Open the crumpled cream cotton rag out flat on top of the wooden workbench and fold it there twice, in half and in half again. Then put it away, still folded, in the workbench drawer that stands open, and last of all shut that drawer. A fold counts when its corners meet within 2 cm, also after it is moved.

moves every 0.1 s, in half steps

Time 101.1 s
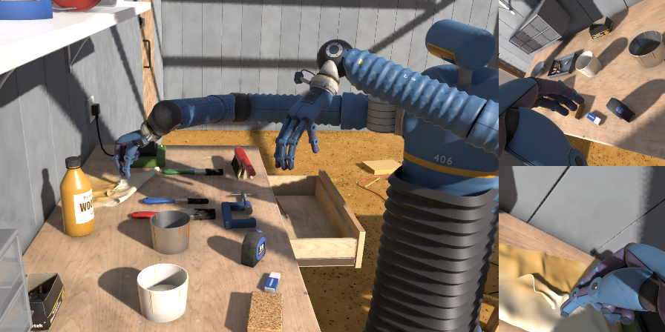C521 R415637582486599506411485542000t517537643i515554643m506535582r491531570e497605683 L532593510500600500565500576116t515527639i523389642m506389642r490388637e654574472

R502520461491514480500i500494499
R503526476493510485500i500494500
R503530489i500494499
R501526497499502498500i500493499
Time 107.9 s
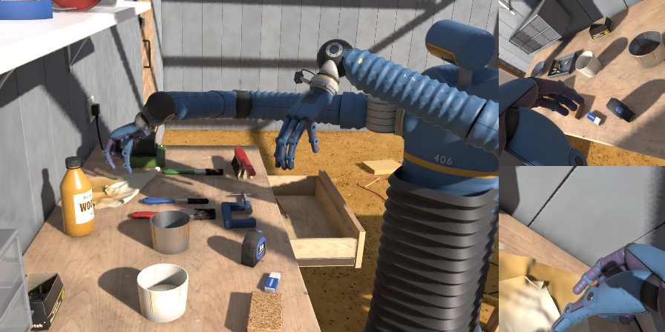C521 R409635589487599504403487519024t516512644i515567642m506536580r491532571e498605692 L533593510500600500565500576116t515527639i523389642m506389642r490388637e654574472

R488514464497468484500t499505500i500496500
R490512468496470487500t499505500i500496500
R493508477497478490500t499505500i500496500e496500480
R496504489498488494500t499505500i500496500
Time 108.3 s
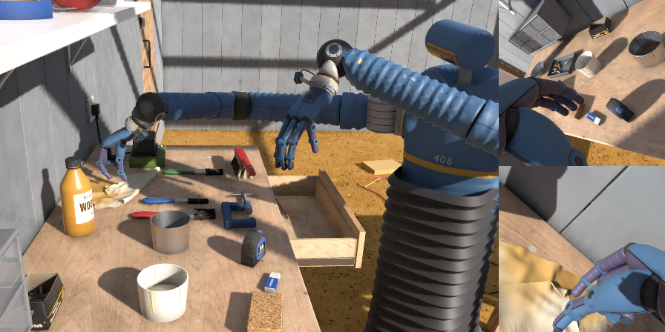C521 R407638583496600501400496501018t516516644i515562642m506536580r491532570e498605688 L532593510500600500565500576116t515527639i523389642m506389642r490388637e654574472

R501496496t499505500i500496500
Rt499505500i500495500
Rt499505500i500495500
Rt499505500i500495500
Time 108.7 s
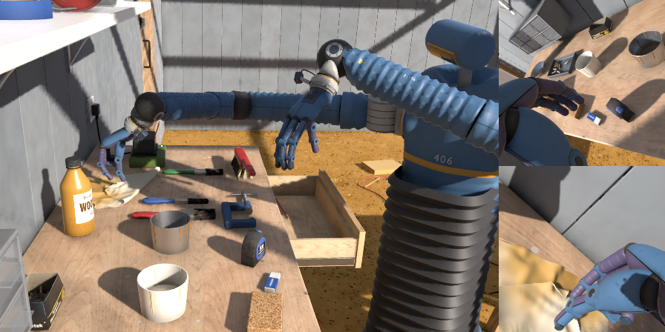C521 R407638583497600500400497500011t516520645i515557642m506536580r491532570e498605688 L533593510500600500565500576116t515527639i523389642m506389642r490388637e654574472

Rt499505500i500495500
R503500501t498505500i499495500
R504506501t498505500i499496500
R504516499i500497500
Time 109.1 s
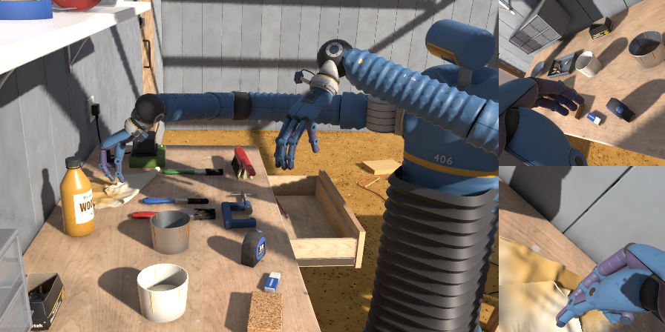C521 R407640583497600500400497500005t516524645i515552642m506536580r491532570e498605688 L533593510500600500565500576116t515527639i523389642m506389642r490388637e654574472

R502524499t499504500
R503526501
R503520501t499504500
R502510499i500502500
